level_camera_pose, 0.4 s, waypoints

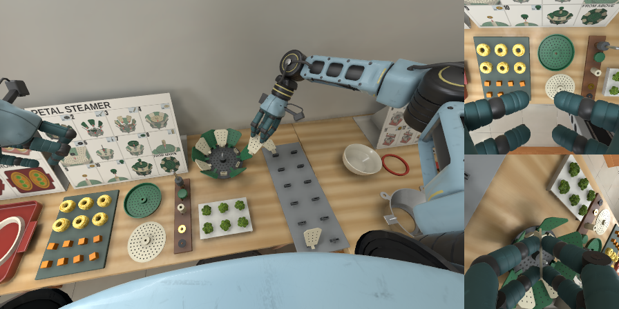R 89 461 367, -38 82 -43, -57 -57 -59, 0, tips 18 -8 130, 19 7 131, -19 7 131, -19 -8 131. L -365 315 192, 0 100 0, 99 0 15, 20, tips 19 18 109, 19 -18 109, -19 -18 109, -19 18 109. Base. Head -9 57. Camera 638, 0 84 54, 100 0 0
R522615342462582457443443441000t500500500i500500500m500500500r500500500 L409579298500600500599500515020t500500500i500500500m500500500r500500500 B500500500 E500500

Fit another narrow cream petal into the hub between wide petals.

R512622356455582466432443453000t500504498i500492496m500491496r500509496
